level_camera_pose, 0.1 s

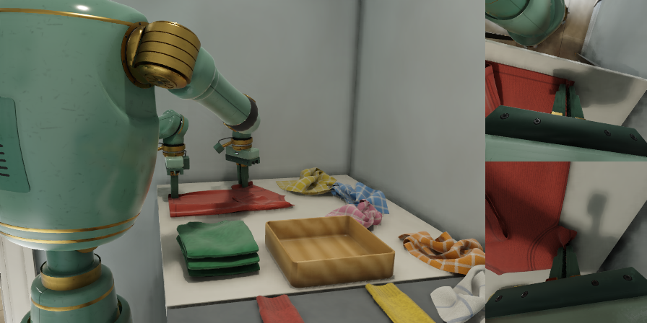R 5 407 1374, 4 100 4, -70 0 71, 4. L -202 408 1261, 0 100 0, -22 0 98, 5. Base. Camera 1222, 0 24 97, 100 -1 0
R501602594504600504430500571004 L450602565500600500478500598005 B500500500

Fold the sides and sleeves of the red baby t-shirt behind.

R502603593504600504430500571005 L450603565499600500478500598006
